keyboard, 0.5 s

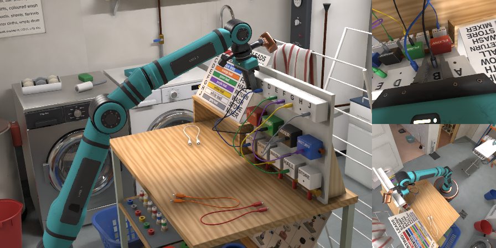R 225 594 1862, 24 96 11, -41 0 91, 29. Camera 932, -2 37 93, 100 4 0

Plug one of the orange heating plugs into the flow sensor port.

> a47 r36 s26 e2 l1
